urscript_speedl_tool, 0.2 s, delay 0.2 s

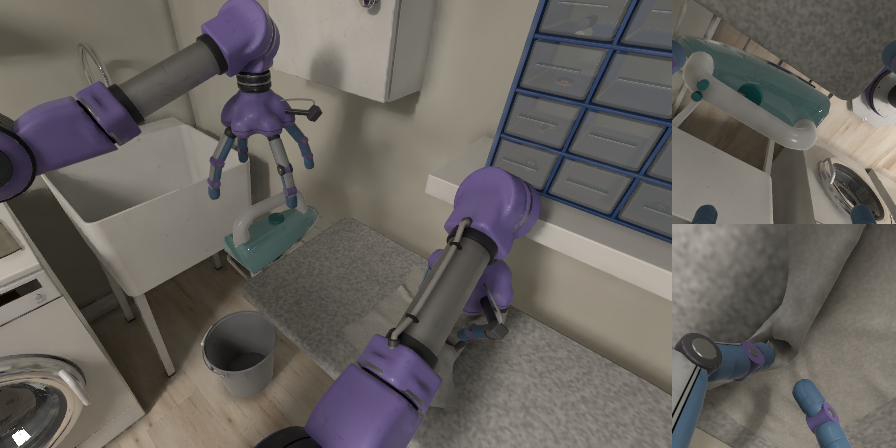R 224 522 383, 2 100 3, -71 0 71, 29, tips 0 -24 179, 146 0 158, 0 24 179, -146 0 158. L -140 373 638, 0 100 0, 59 0 -81, 195, tips 0 110 179, 110 0 179, 0 -110 179, -110 0 179. Camera 1463, 2 61 79, 100 -3 0

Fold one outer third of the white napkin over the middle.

speedl(in_tool([-0.006, -0.062, -0.010, -0.02, -0.07, 0.93]), a=5) # right
rq_move(241) # right
set_thumb([0.000, 0.025, 0.004]) # right
set_index([0.007, 0.000, -0.002]) # right
set_middle([0.000, -0.022, 0.009]) # right
set_ring([0.002, 0.000, -0.003]) # right
speedl(in_tool([0.000, 0.000, 0.000, 0.00, 0.00, 0.00]), a=5) # left
rq_move(0) # left
set_thumb([0.000, 0.000, 0.000]) # left
set_index([0.000, 0.000, 0.000]) # left
set_middle([0.000, 0.000, 0.000]) # left
set_ring([0.000, 0.000, 0.000]) # left
